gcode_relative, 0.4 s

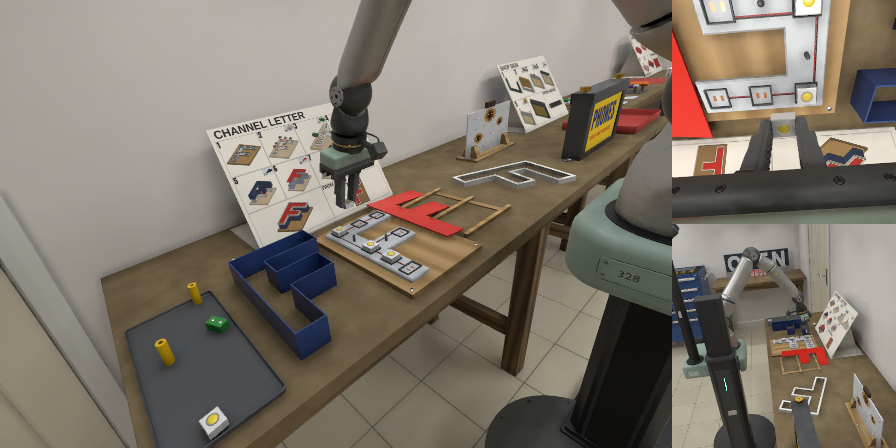R 201 -498 874, 1 -21 -98, 100 2 0, 23. Camera 608 34 1148, -51 -73 -44, -78 62 -12

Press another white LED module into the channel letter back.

G91 G1 X-24.2 Y4.0 Z-36.1 A0.2 B0.4 C-0.9 S0.0
